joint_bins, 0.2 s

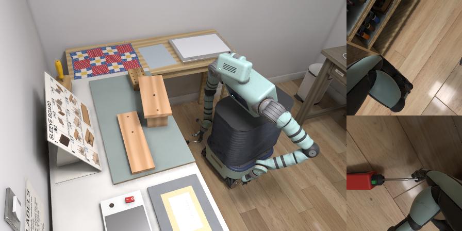R joints 14 24 -55 45 -65 -25 -43, 218 -292 124, 85 0 -53, -53 0 -85, 81, tips 13 -31 88, 18 110 89, 4 111 91. L joints -12 49 -17 117 32 -46 25, 264 319 339, -28 12 -95, -88 38 30, 0, tips 18 -37 68, 15 -39 104, 5 -37 62. Torso joints 5. Base. Camera 1230 825 1867, -40 -58 -70, -85 53 5

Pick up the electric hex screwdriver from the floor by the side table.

125 129 129 132 121 122 136 255 128 128 128 128 128 128 128 127 128 128 128 128 128 128 128 128 0 128 128 128 128 128 128 128 128 128 128 128 128 128
